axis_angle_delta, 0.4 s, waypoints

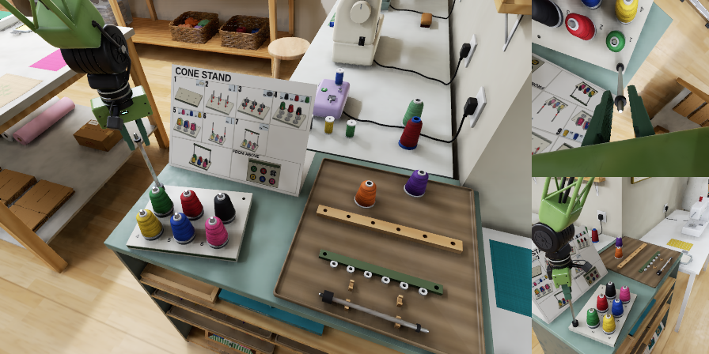R 810 295 190, 0 0 -100, -78 62 0, 25. Camera 435 -260 683, 60 34 -73, 44 -90 -6

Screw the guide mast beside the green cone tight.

position: 0.0 0.0 0.0; rotation: 0.00 0.00 1.00 21.8; gripper: 2.5
